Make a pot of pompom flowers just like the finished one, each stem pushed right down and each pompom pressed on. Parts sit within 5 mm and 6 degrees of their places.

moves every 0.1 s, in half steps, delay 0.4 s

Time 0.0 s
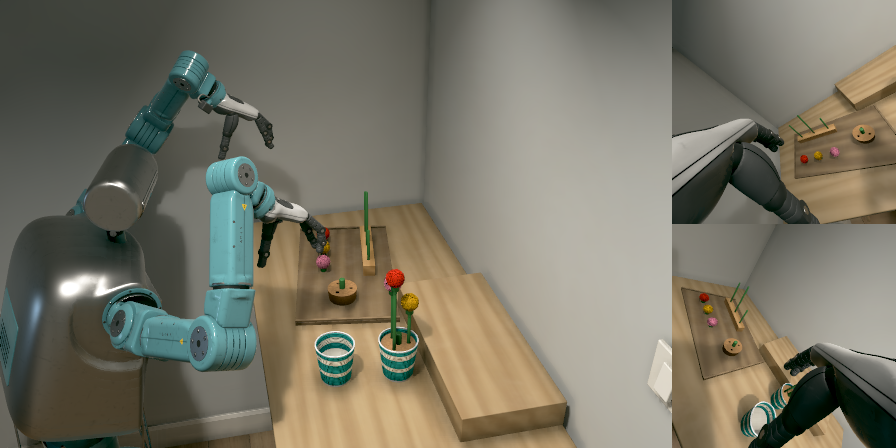C530 R473678537500600500587500549096t515488623i521606624m504606625e447687481 L444660620500600500413500451096t515512623i521394624m504394625e383658647

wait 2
L500502500
R500502500
Re496496494 Le500494506
hold
R500500500e494492490 L500500500e500490510
Re492492490 Le500490512
Re490490488 Le498488512
Re492492488 Le500490512
Re490490488 Le498488512
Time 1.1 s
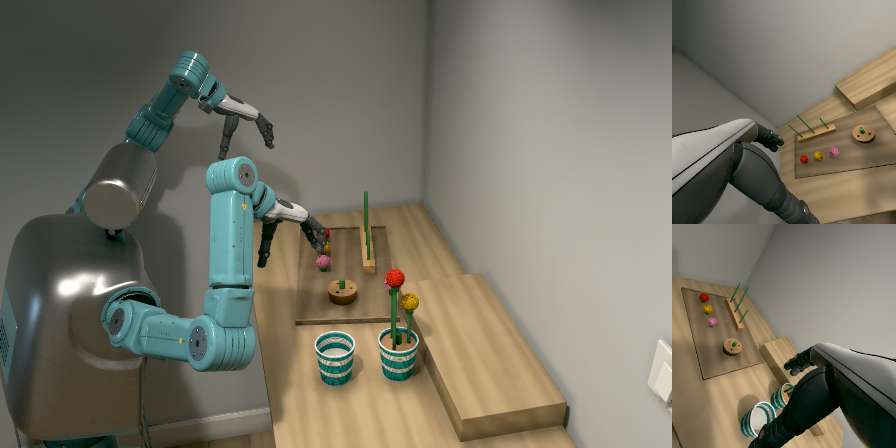C530 R473679537500600500587500549096t515488623i521606624m504606625e446686480 L444660620500600500413500451096t515512623i521394624m504394625e383657649

Re488488486 Le498486512
Re488486486 Le496484514
Re487484484 Le496484514
R500502500e485484483 Le496484514
Re485482483 L502502502e496482514
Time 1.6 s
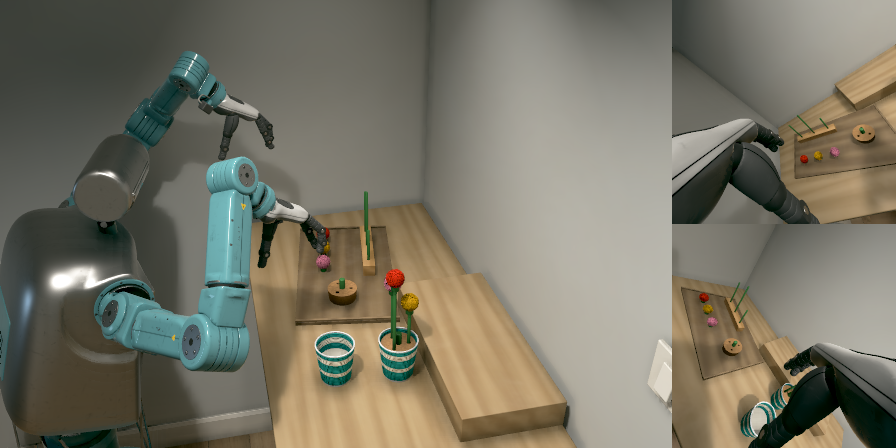C530 R473679537500600500587500549096t515488623i521606624m504606625e443683476 L445660620500600500413500451096t515512623i521394624m504394625e383653652

Re485480483 Le496480514
Re483478483 Le494480512
Re483480483 Le494480510
Re484480485 L500502500e496482510
Re484478485 Le496480510
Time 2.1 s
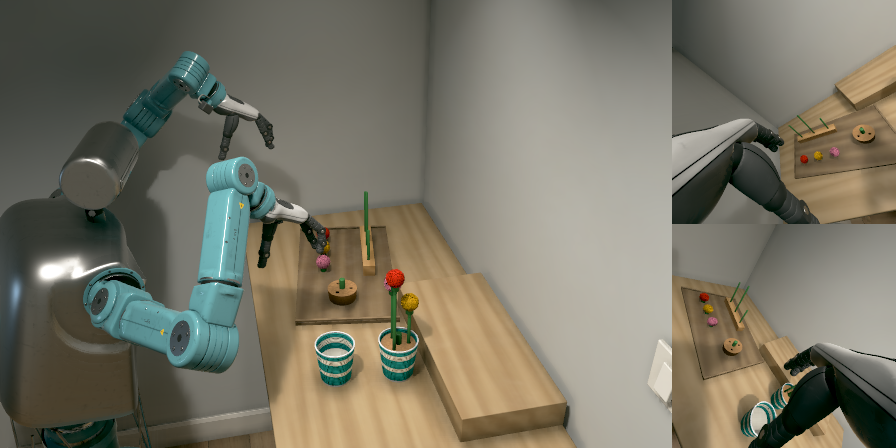C530 R473679537500600500587500549096t515488623i521606624m504606625e440678472 L445660620500600500413500451096t515512623i521394624m504394625e381648655

Re483476483 Le494478510
Re483474483 Le494478510
Re483472483 Le494478508
Re482472485 Le494478508
Re482472485 Le492478508
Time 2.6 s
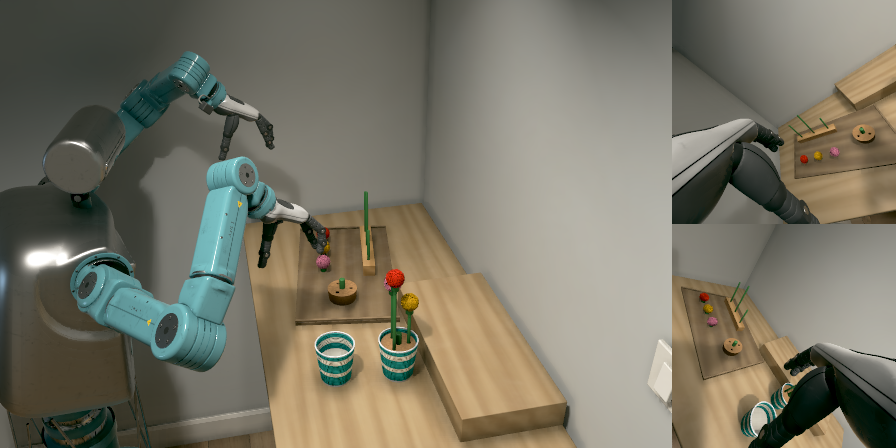C530 R473679537500600500587500549096t515488623i521606624m504606625e435672468 L445660620500600500413500451096t515512623i521394624m504394625e380643658

Re484472487 Le492478506
Re486474490 Le494480506
Re486472490 Le494480506
Re486470490 Le494478504
Re486472490 Le494480504
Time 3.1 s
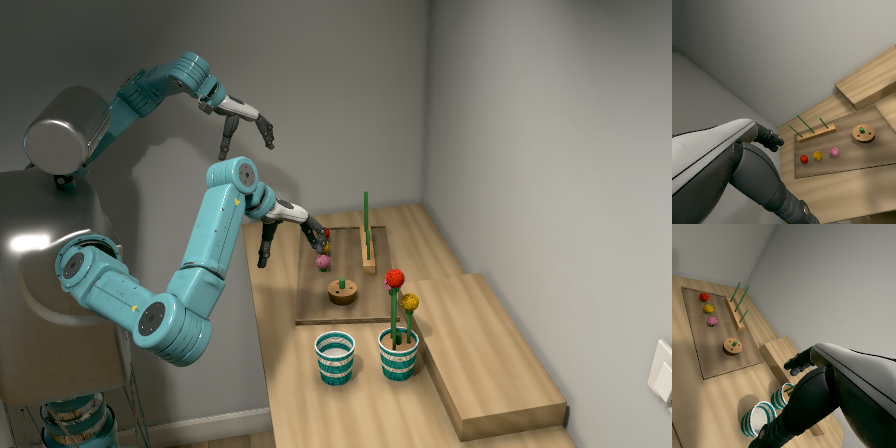C530 R473679537500600500587500549096t515488623i521606624m504606625e431665464 L445660620500600500413500451096t515512623i521394624m504394625e378637660

Re488474492 Le494480504
Re488474492 L500500500e496482504
Re488470492 Le496480504
Re488466492 Le494476504
Re488464492 Le494474502
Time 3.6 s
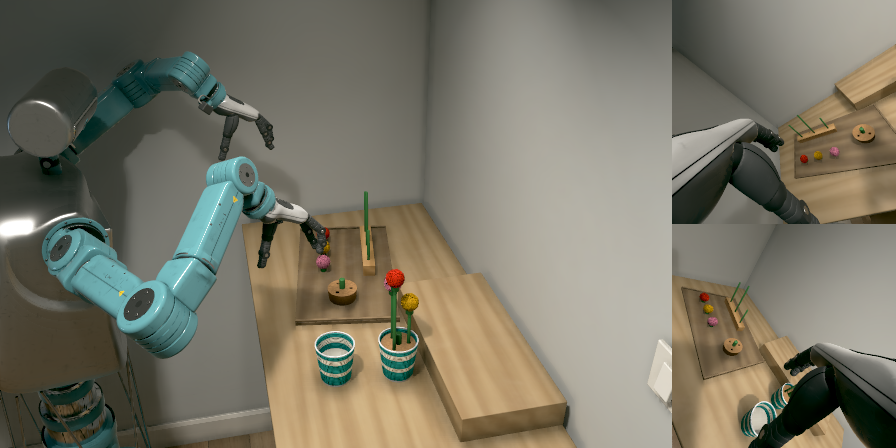C530 R473679537500600500587500549096t515488623i521606624m504606625e427658462 L445660620500600500413500451096t515512623i521394624m504394625e376632661

Re488464492 Le494476502
Re490466494 Le496478502
Re490466494 Le496478502
Re490462494 L500498500e496476502
Re492460496 Le496476502
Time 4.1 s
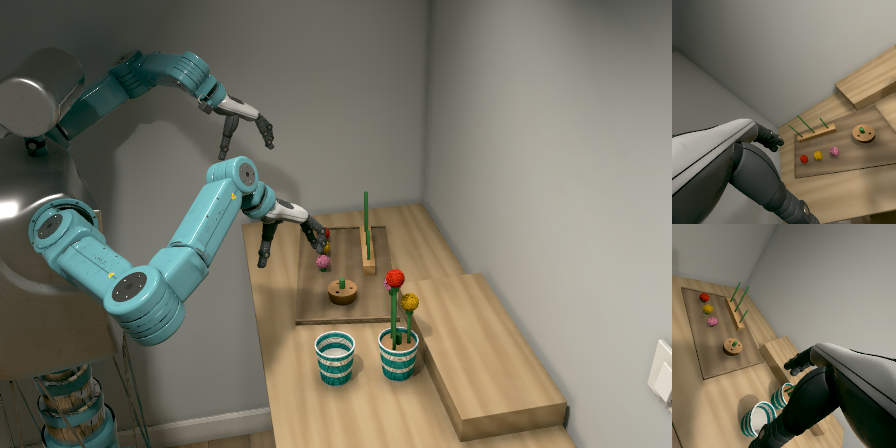C530 R473679537500600500587500549096t515488623i521606624m504606625e424649460 L445660620500600500413500451096t515512623i521394624m504394625e375626662

R500498500e492460496 Le496476502
Re494458496 Le496474500
Re494462498 Le496476500
Re496468498 Le496480500
Re498472500 Le498484500
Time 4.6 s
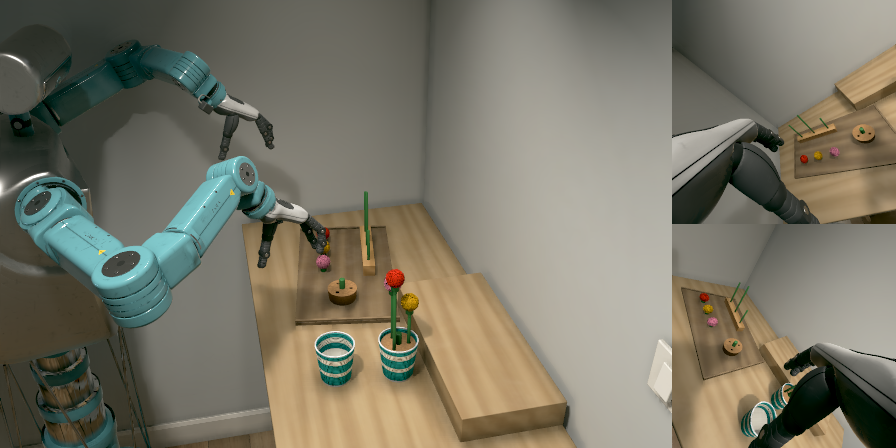C530 R473679537500600500587500549096t515488623i521606624m504606625e422639458 L445660620500600500413500451096t515512623i521394624m504394625e374620662

R500498500e498474500 L500498500e498484500
Re498474500 Le498484500
Re498476500 Le498486500
Re500480500 Le498488500
Re500482500 Le498490500
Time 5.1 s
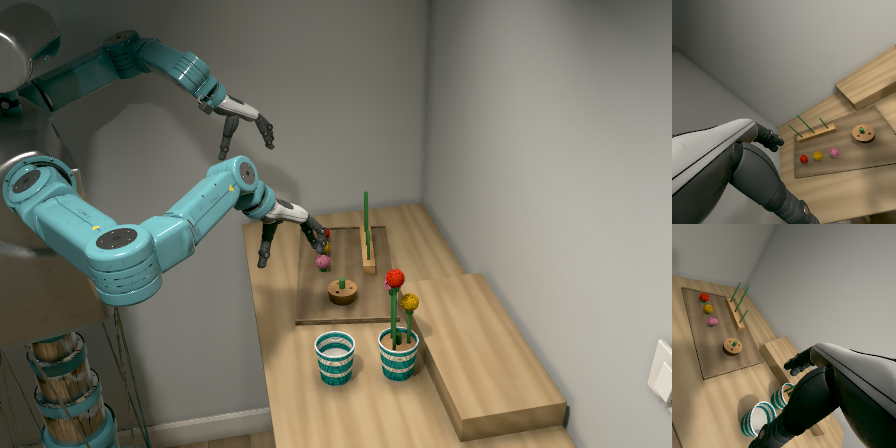C530 R473679537500600500587500549096t515488623i521606624m504606625e421630458 L445660620500600500413500451096t515512623i521394624m504394625e373614662

R500498500e500484500 Le500490500
Re500486500
hold
Re500490500 Le500496500
L500498500
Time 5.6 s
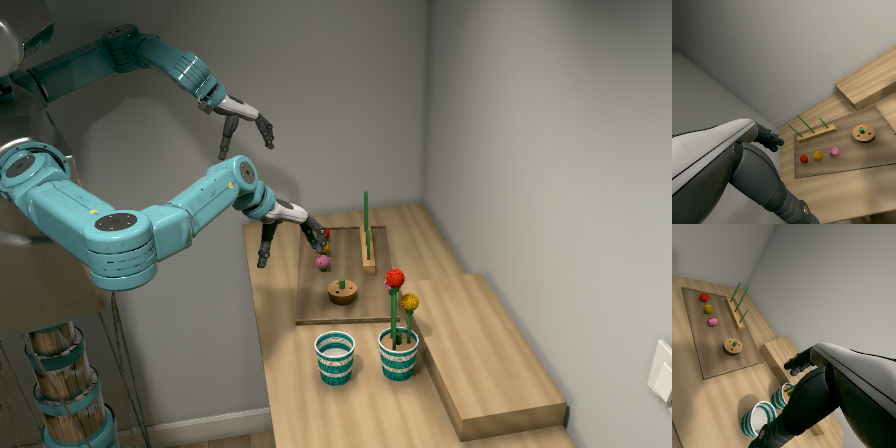C530 R473679537500600500587500549096t515488623i521606624m504606625e421624458 L445660620500600500413500451096t515512623i521394624m504394625e373611662

hold
hold
hold
hold
R500498500 B502496497
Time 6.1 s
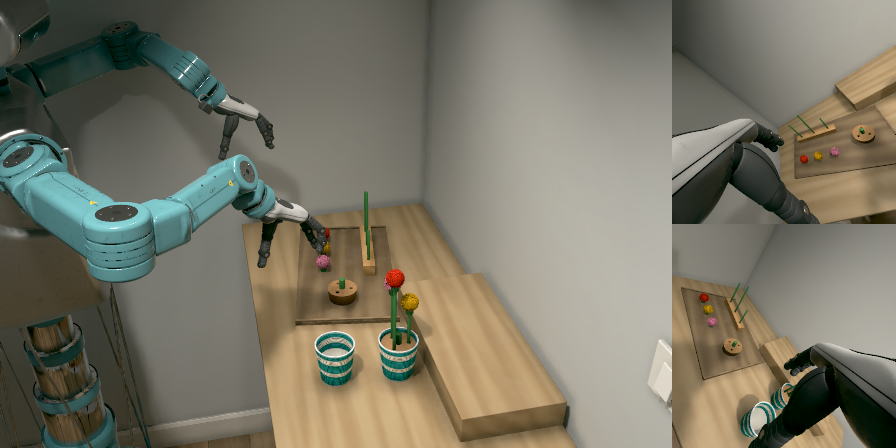C530 R473679537500600500587500549096t515488623i521606624m504606625e421622459 L445660620500600500413500451096t515512623i521394624m504394625e373610662

B507488491
B514476482
B520465474
B524456468
B527450463
B529447460
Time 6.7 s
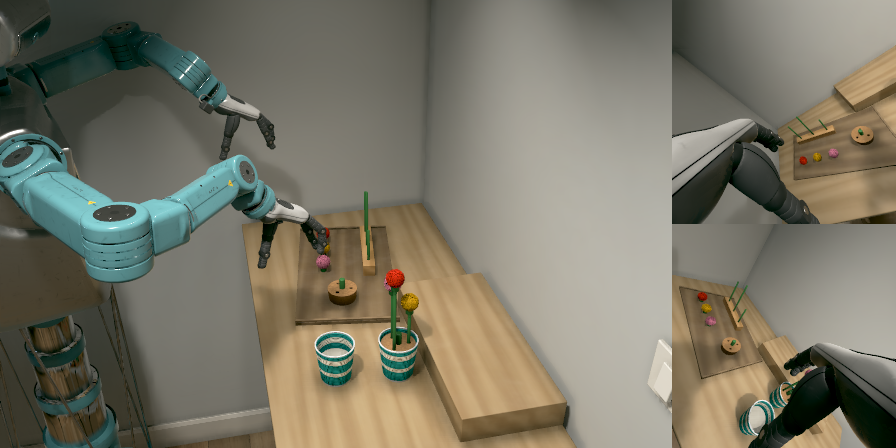C530 R475678533500600500588500547096t515488623i521606624m504606625e424622453 L448659617501600500412501452096t515512623i521394624m504394625e380610658

B530445459
B529446460
B527450463
B524456467
B519464473
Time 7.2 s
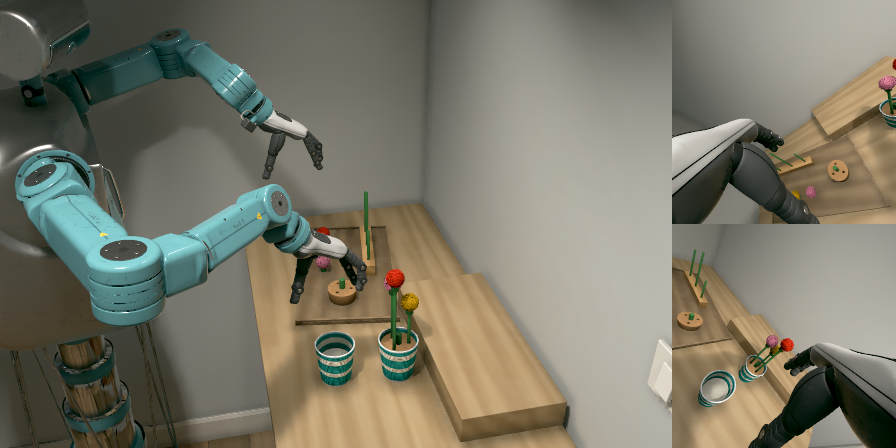C530 R495678497500600500594500535096t515488623i521606624m504606625e433622424 L479660584500600500406500465096t515512623i521394624m504394625e419610633

B514474481
B508486489
hold
hold
hold
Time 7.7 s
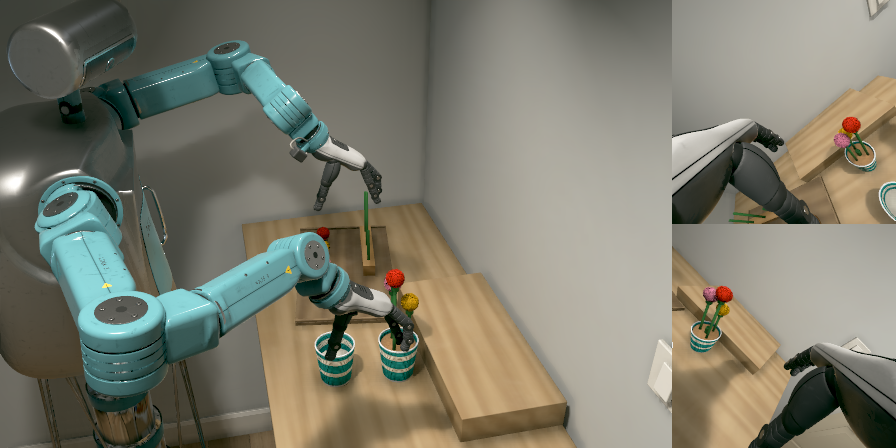C530 R509679462500600500597500523096t515488623i521606624m504606625e438622400 L504660549500600501403500477096t515512623i521394624m504394625e447610608

hold
hold
hold
hold
hold
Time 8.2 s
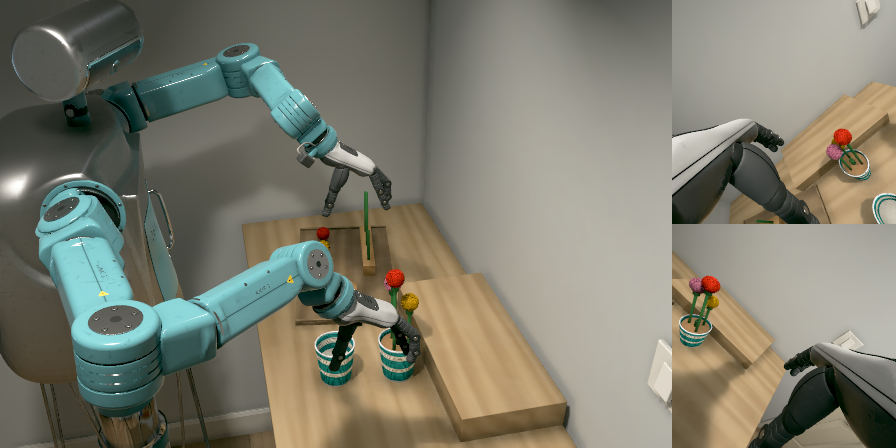C530 R509678460500600500598500522096t515488623i521606624m504606625e437622399 L505660547500600500403500478096t515512623i521394624m504394625e449610607

hold
Li501500500m501500500
Li502500500
Lm502500500
Li502500500
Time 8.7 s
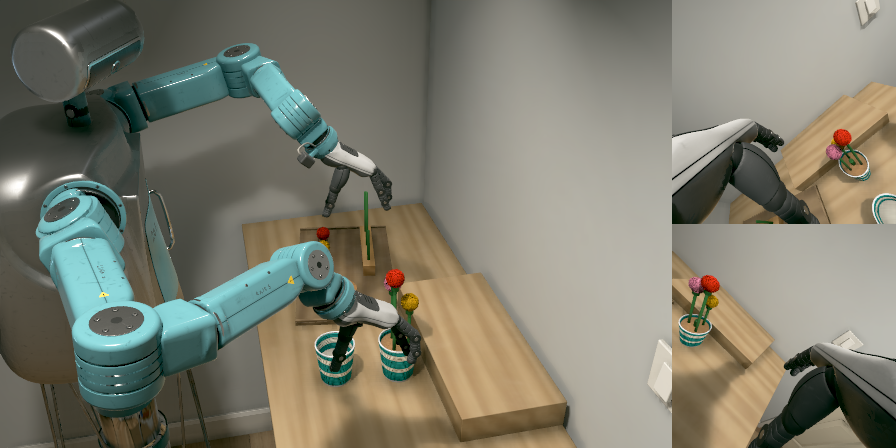C530 R509678459500600500598500522096t515488623i521606624m504606625e438622398 L506660547500600500403500478096t515512623i521394624m504394625e449610607

hold
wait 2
R504500476 L498516515500506500500t500499500i500504501m500502500
R511500454 L496534532500512500500t500493501i500510501m500507500
R510500452 L492550550500518500500t500488501i500514501m500512500
R509500464 L490562558500522500500t500485501i500512500m500512500
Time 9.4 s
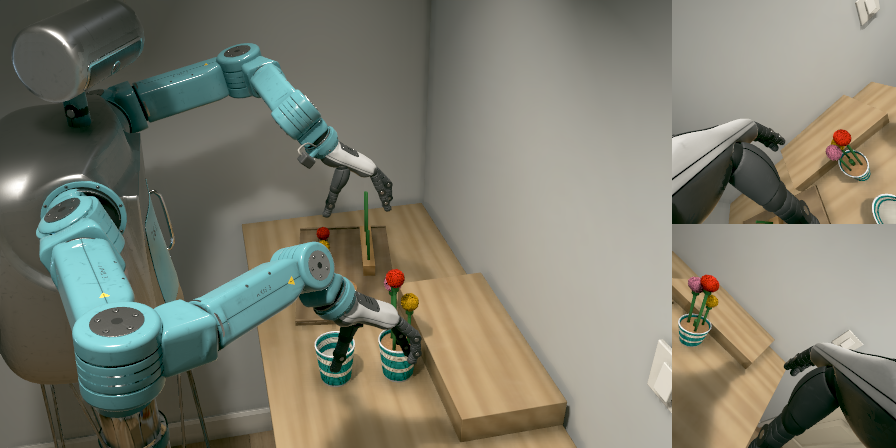C530 R509678459500600500598500522096t515488623i521606624m504606625e438622398 L506660547500600500402500478096t515512623i524395624m506394625e449610607

R505500480 L489570567500524500500t500487500i500511500m500512500
L485576570500524500500t500488500i500511500m500512500e459538573
L488576571500526500500t500487500i500511500m500512500e456536567
L488576573500526500500t500494500i500504500m500511500e454536562
L488576571498526501500t500496500i500504500m500505500
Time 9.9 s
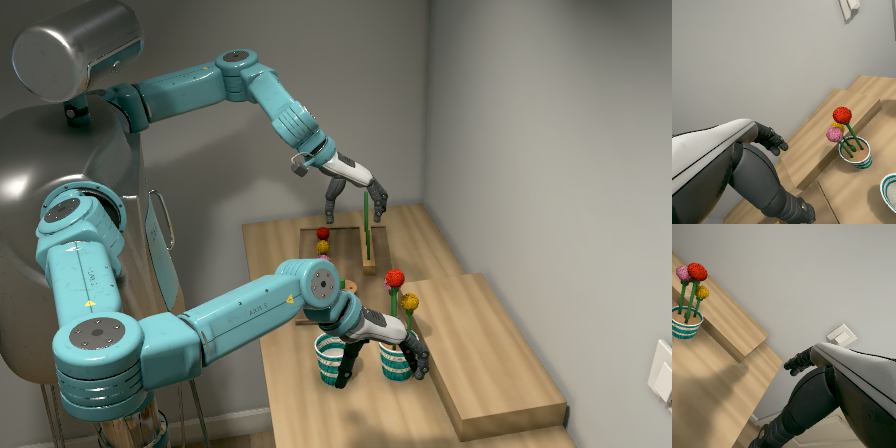C530 R511678449500600500598500522096t515488623i521606624m504606625e432624396 L504673559500600501400501494073t515497624i524411626m506408625e443619622

L485572570498526501500t500502500i500501500m501500500
L485574568500526500500t500494499i500505499m500502499
L484580564500526500500t500499500i500501500m500502500
L487586555500522500500t500495500i500503500m500503500
L493590543500518500500t500500501i500499500m500501500e486528508
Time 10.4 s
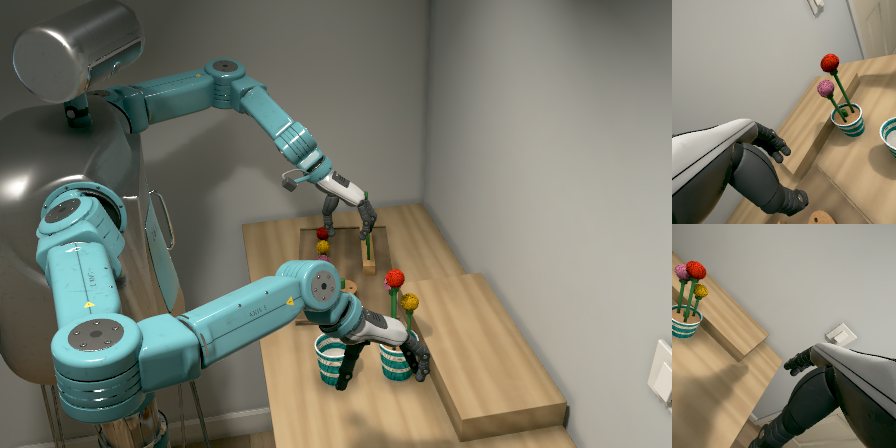C530 R511678449500600500598500522096t515488623i521606624m504606625e432625396 L500693578500600500402501518051t515487624i524421626m506420625e431628638

L495586530
L499576519t500501500
L498560509500500500500
L499540504
L501520502
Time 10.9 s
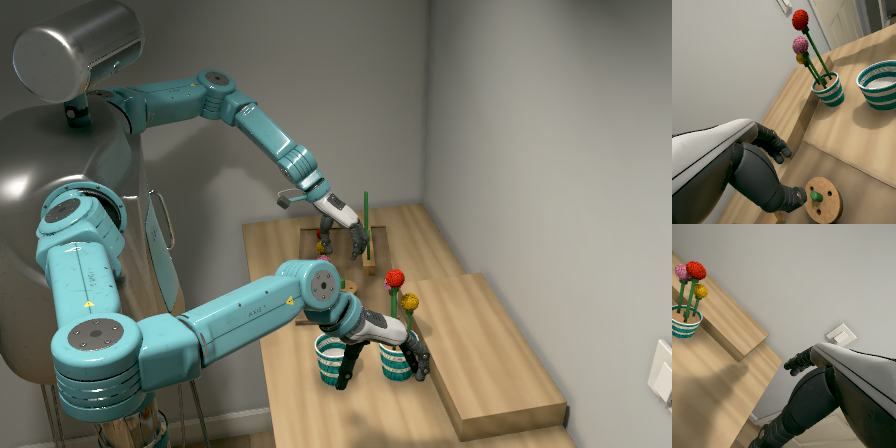C530 R511678449500600500598500522096t515488623i521606624m504606625e432625396 L498716591500600500407500536046t515484625i524423625m506423625e425637643

hold
hold
hold
hold
L499514504t500495500i500504500m500504500
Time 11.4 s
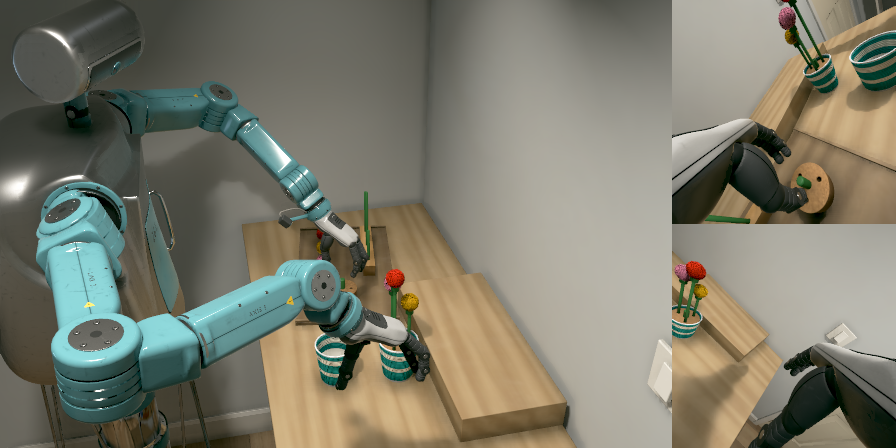C530 R511678449500600500598500522096t515488623i521606624m504606625e432625396 L498725593500600500407500536047t515484624i524422625m506423625e425642641

L498530507
L499538504t500495500i500504500m500504500
L501536504i500501500m500501500
L502530501t500490498i499505499m500504499
L501522502t500499500i500500501m500500501
L500512500t500491498i500505499m500505499
Lt500503501i501500501m500500501
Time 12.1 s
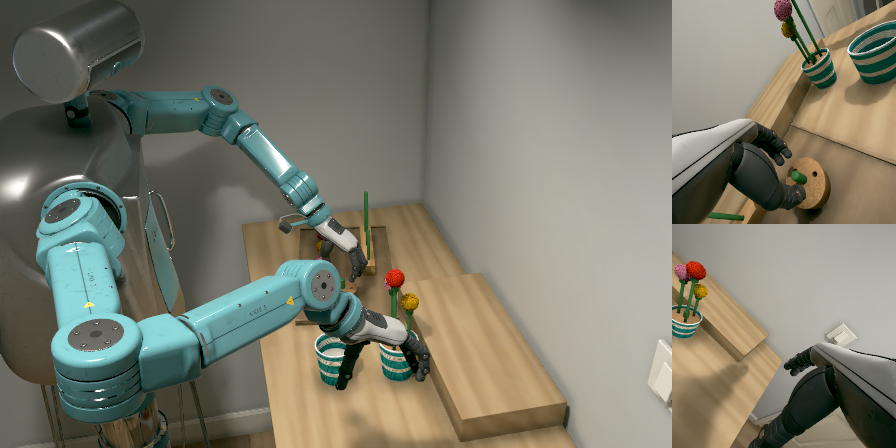C530 R511678449500600500598500522096t515488623i521606624m504606625e432625396 L497731594500600500407500536038t516480624i524426625m506427625e425646640

hold
hold
hold
Lt500497500i500504500m500503500
Lt500495500i500507500m500505500
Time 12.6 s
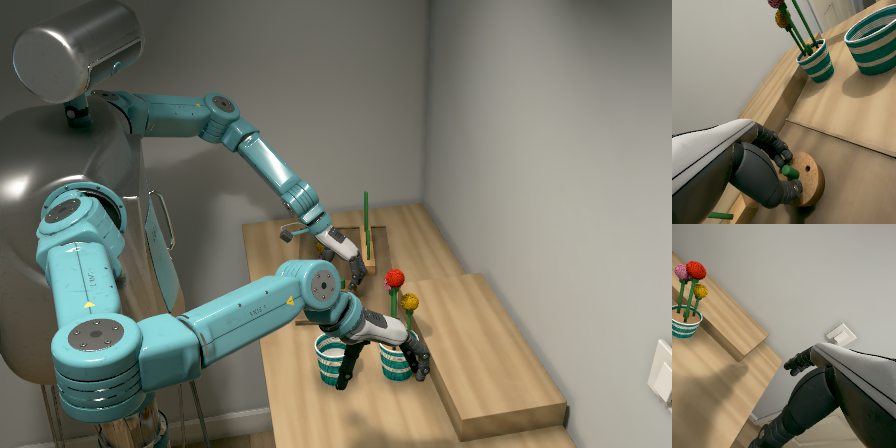C530 R511678449500600500598500522096t515488623i521606624m504606625e432625396 L498735594500600500407500536033t515477624i524429626m506429625e425648639

Lt500495500m500505500
Lt500495500i500507500m500505500
Lt500496500i500507500m500505500
Lt499496500i500507500m500505500
Lt499496500i499507500m500505500
Lt500495500i499507500m500506500
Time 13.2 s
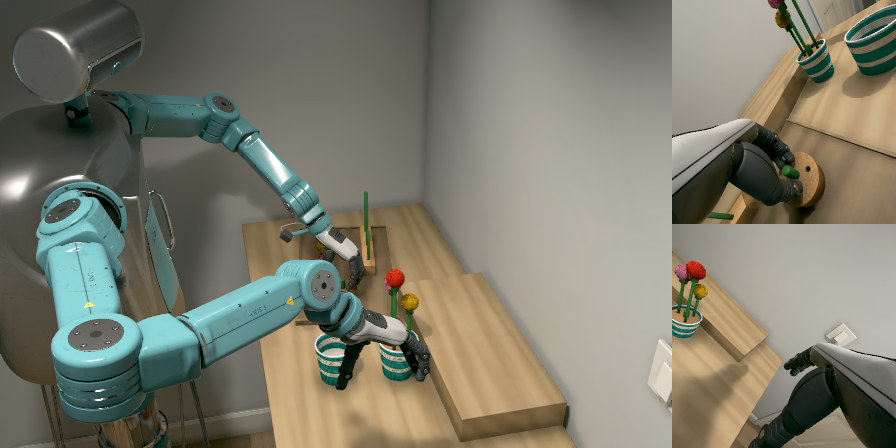C530 R511678449500600500598500522096t515488623i521606624m504606625e432625396 L498735594500600500407500536022t516472625i524436626m506434625e425648639

Lt500495500i500507500m500506500
Lt500500499i500503499m500506500
Li500502499m500506500
L501488502t500497499i499505498m500501499
L500474500t501490498i499505498m500501498
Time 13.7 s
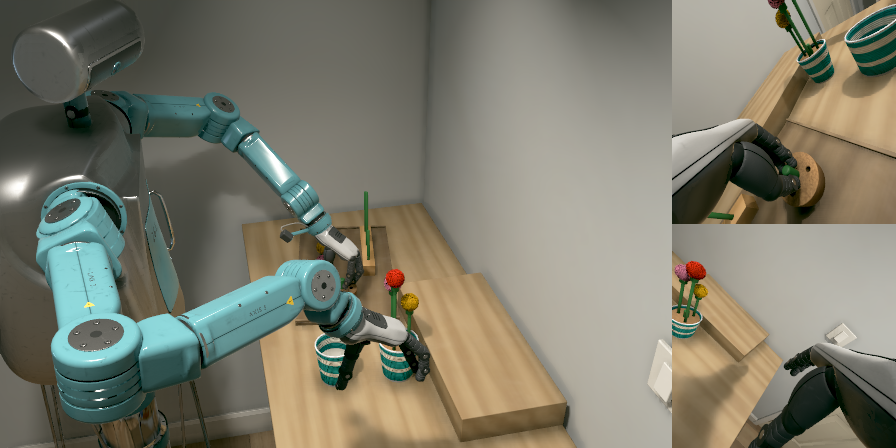C530 R511678449500600500598500522096t515488623i521606624m504606625e432625396 L498735594500600500407500536009t515467625i524445627m506442626e425648639

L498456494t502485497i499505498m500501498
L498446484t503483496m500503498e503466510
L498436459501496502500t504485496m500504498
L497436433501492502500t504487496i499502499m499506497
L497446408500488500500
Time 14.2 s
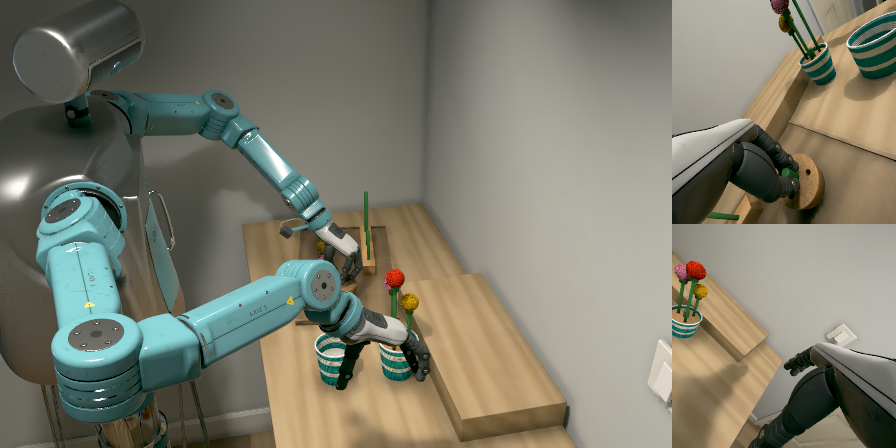C530 R511678449500600500598500522096t515488623i521606624m504606625e432625396 L497730594501600500407501536005t513468625i524450625m506445625e425645640

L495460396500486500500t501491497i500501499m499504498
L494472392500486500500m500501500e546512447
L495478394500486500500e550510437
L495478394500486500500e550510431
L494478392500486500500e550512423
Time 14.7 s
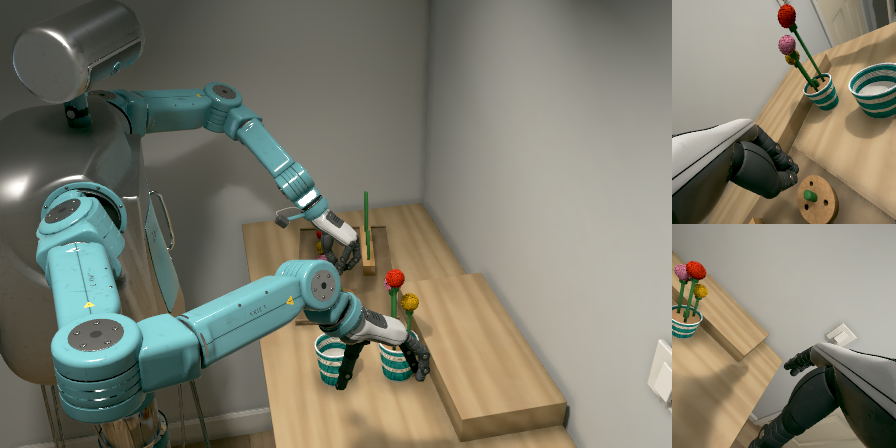C530 R511678449500600500598500522096t515488623i521606624m504606625e432625396 L496715575500600500404500528000t515461623i523453624m506449622e430643636

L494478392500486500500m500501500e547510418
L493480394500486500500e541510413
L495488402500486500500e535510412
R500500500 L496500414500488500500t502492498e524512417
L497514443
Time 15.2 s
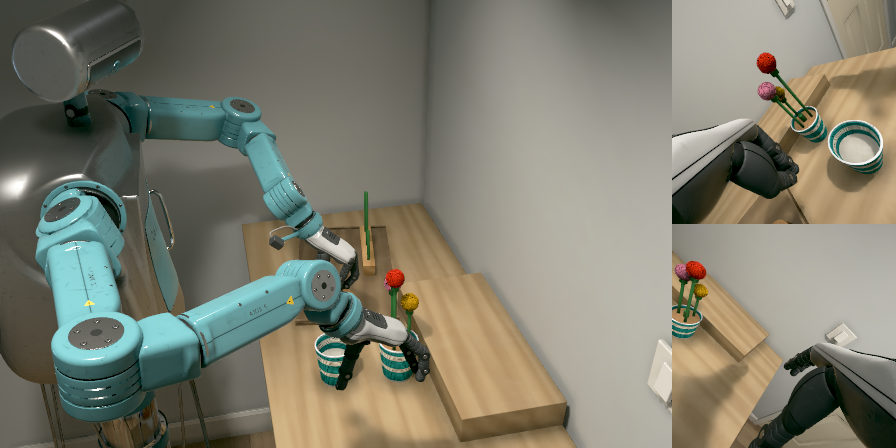C530 R511678449500600500598500522096t515488623i521606624m504606625e432624396 L495709547500600500401500515000t514461623i523454624m506450623e443645617

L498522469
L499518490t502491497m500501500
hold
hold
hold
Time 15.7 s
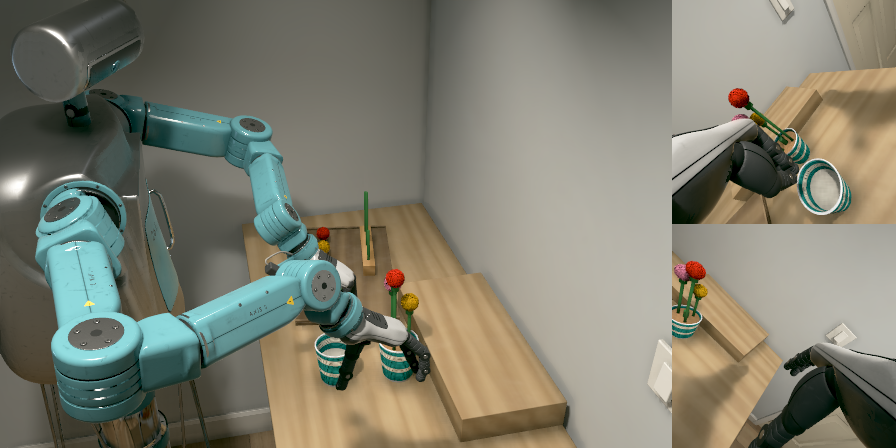C530 R511678449500600500598500522096t515488623i521606624m504606625e432624396 L494710528500600500400500507000t514460623i523454624m506450623e448649599

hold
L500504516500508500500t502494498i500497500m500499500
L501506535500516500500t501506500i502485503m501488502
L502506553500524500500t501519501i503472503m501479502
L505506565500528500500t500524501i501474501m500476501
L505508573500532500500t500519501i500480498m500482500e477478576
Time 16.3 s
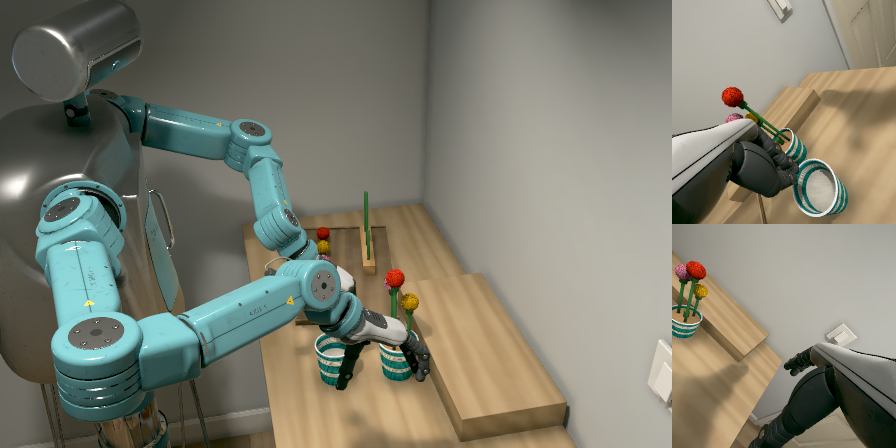C530 R511678449500600500598500522096t515488623i521606624m504606625e432624396 L494711529500600500400500509000t514460623i523454624m506450623e448649601

L505510575500536500500i499489498e474474575
L503512576500536500500e471474570
L501512576498536501500e469474562
L502510578499536502500
L504510580501536502500
